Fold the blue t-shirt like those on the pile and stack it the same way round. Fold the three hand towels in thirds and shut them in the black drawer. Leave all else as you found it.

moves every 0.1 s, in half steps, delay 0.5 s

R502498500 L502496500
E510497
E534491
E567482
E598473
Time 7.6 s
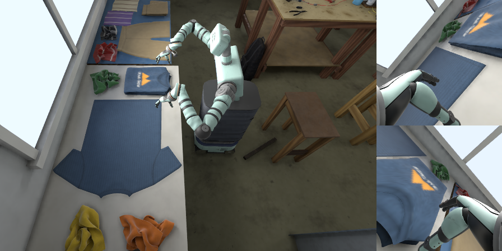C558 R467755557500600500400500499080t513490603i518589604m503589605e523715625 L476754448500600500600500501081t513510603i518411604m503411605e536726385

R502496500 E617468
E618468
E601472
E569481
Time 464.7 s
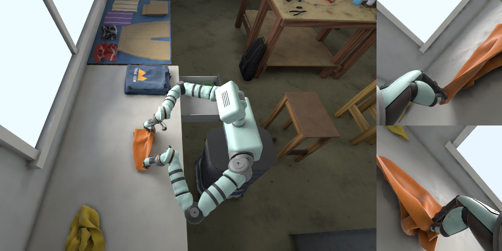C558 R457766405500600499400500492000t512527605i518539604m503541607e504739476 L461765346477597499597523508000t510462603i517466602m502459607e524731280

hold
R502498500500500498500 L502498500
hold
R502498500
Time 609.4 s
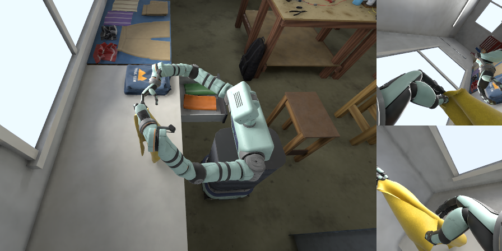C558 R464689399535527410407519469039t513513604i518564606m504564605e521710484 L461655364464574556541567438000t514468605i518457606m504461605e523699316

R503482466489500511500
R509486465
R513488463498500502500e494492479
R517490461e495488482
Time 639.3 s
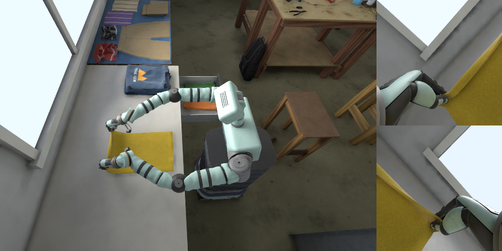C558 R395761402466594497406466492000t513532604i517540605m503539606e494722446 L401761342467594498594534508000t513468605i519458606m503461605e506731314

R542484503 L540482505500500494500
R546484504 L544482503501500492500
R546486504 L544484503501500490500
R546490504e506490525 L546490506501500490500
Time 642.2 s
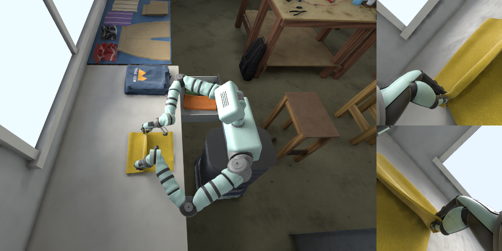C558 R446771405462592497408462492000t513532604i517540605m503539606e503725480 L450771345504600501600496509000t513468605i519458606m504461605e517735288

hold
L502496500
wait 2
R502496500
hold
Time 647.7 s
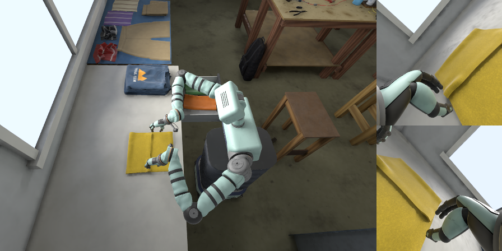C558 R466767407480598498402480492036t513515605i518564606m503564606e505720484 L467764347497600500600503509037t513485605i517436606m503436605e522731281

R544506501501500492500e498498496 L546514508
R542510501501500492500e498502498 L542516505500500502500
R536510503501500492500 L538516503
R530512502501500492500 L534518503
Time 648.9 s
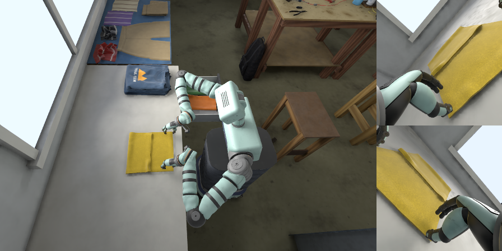C558 R487776408492600499401492491038t513514605i518564606m503565606e504722483 L490775349494600500599507509037t513485605i517436606m503436605e526737278

R500500500 L502498500
R502502500 L502502500
R502504500 L502504500
R502504500 L502504502
R502504500 L502504502
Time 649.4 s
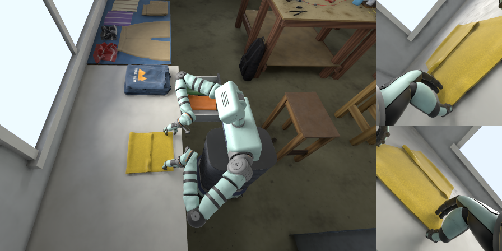C558 R488778408493600500401493491038t513514605i518564606m503565606e504723483 L491776349493600500599507509037t513485605i517436606m503436605e527737277

R502506500 L502504500
L500506500
Rt500499500 Lm500501500
hold
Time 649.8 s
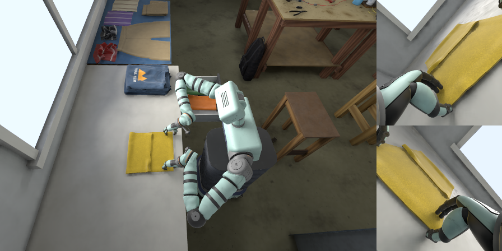C558 R488779408493600500401493491038t513514605i518564606m503565606e504723483 L491777349493600500599507509037t513485605i517436606m503436605e527738277

Rm500499499
Rt500498500i500500499 Li501501499
hold
Rt501498500
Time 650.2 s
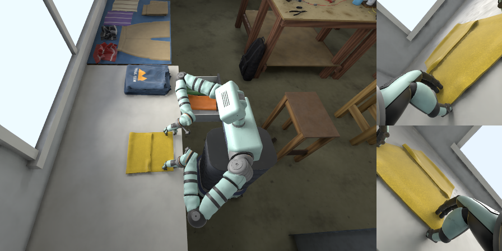C558 R489779408493600499401493491037t512515605i518565606m503565606e504724483 L491778349493600500599507509036t513485604i517436606m503436605e527738278

hold
Li500500501
R504504500t500503501i500496501m500496501 L504504500t500496500i500504500m500505500
R508504501500500502500t500504501 L510502501500500504500i500504500
R512502501500500504500i500496500m500495500 L512502501500500506500t500496500i500505500
R512504503500500506500t500504500i500494500m500494500 L510502501500500506500t500497500i500504500m500505500
R510504501500500506500t500504500i500494500 L510502501500500506500t500497500i500504500
R508502501502500506500i500495500m500495500 L508502501498500506500i500504500m500505500
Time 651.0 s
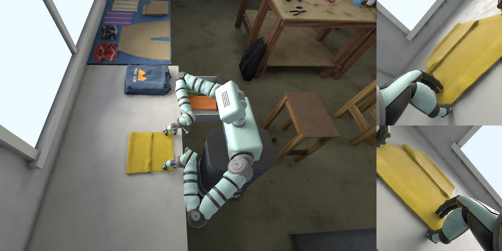C558 R488779408493600499401493491037t512515604i518565605m503565605e504724483 L491778349494600500599506509036t513485604i518437605m503437605e527738278

R506502500502500506500t500502501i500494500m500494500 L508502501500500506500t500498501i500504500m500505500
R506502500500500506500t500503501i500494500m500495500 L506502500500500506500i500504500m500505500
R506504500499500508500t500503500i500494500m500494500 L506504500500500506500t500498501i500504500m500505500
R506504500499500508500t500505500i500493500m500494500 L506504500500500506500t500498500i500504500m500505500
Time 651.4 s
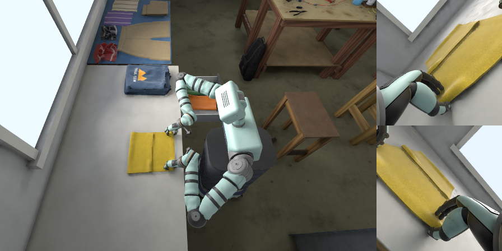C558 R490779408490600499401490491024t513521604i518559605m503558605e504725483 L492778350490600500599510509024t513479604i518442605m503443605e527739277

R504504500500500506500t500505500i500493500m500494500 L506504500500500506500t500497500i500505500m500505500
R504502500500500506500i500493499m500494499 L504502500498500506500t500498501i500505500m500505500
Rt500505500i500492499m500494500 L502502500498500504500t500498501i500505500m500506500
R502504500t500505500i500493499m500494500 Lt499497500i500505500m500506499
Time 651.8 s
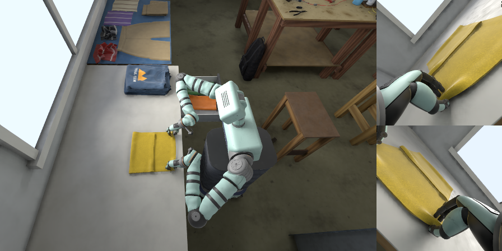C558 R491779408487599499401487491015t513525605i518553606m503553606e504725482 L493778350487599499599513508016t513475604i518446605m503448605e528740277

Rt500501499i500493498m500493499 L502504500t499495500i499506500m500507499
Rt501509497m501495497 Lt499494500i499507499m500507499
R502504500t502523491i498485494m501490495 Lt499499499i500508498
Rt504536482i496478488m501487492 L500504500t500490497i499509497m501505498
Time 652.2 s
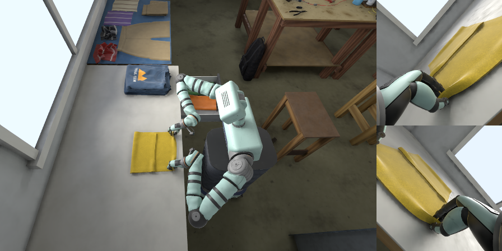C558 R492779408482598499402482491004t513530605i518546606m503547606e504727482 L494778350482598499598518508007t513472604i518451605m503453606e528742278

Rt505539479i497476486m501485492 L502504500t502476490i498517492m502510494
R502502502 L502502500t504464482i497523488m502513492
L502502500t505461478i497525485m501514491
Lt505462479i497525486
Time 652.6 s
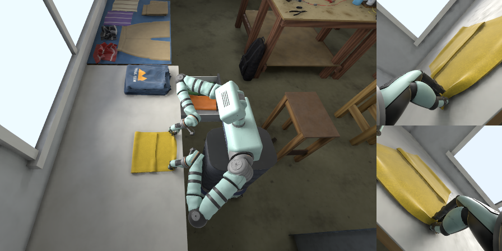C558 R492779408481598499402481491002t513529605i519542606m503544607e504727482 L495778350481598498598519508002t513471605i518454606m503457607e528742278

Rm501486491
hold
hold
R496494500500502498500 L498492502500500498500
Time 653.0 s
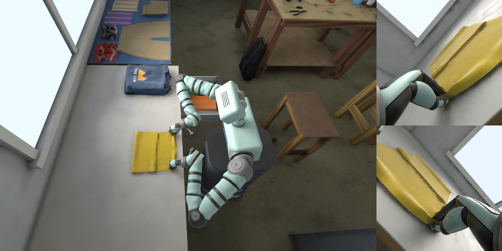C558 R492779408481598499402481491000t513531605i518543606m504543606e504727482 L494778350482598498598519508000t513470605i518458606m503459606e528742278

R490484499500502494500 L494482502502500494500
R488474499501500492500 L490476501503498492500
R490468499501500492500 L492470501501498492500
R492468497501500492500 L492468501501500492500
R490470497501500492500 L492470499501500492500
R488472497501500492500 L492474499501500492500
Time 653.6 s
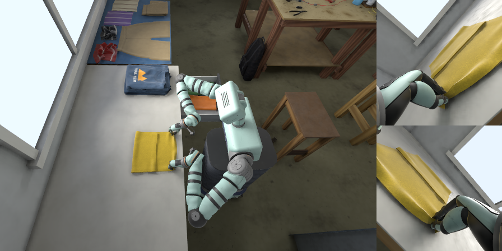C558 R492778408482598499402482491000t513531605i518543606m503542606e504726482 L494777350482598498598518508000t513469605i518458606m504459606e528741278

R490476497500500494500 L494478500501500492500
R494484500500500496500 L496484502
R500494500
hold
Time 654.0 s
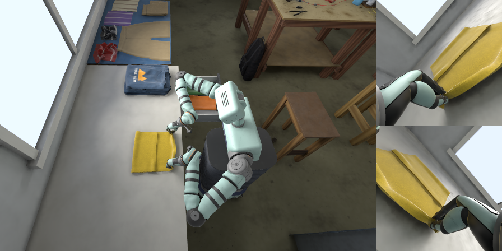C558 R489772408489599499401489491000t513532605i518543606m503542606e504719483 L492771350489599500599511509000t513469605i518458606m504459606e526734278

hold
hold
hold
hold
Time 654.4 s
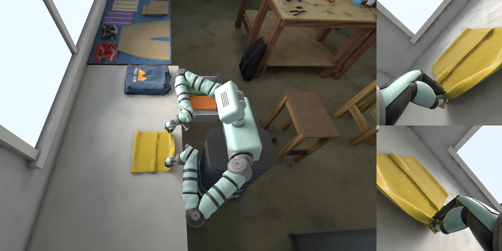C558 R487768407493600500401493491000t513532605i518543606m503542605e504716483 L490768350493600500599507509000t513469605i518458606m504459606e525732278

hold
hold
hold
R504498500
hold
R502498500
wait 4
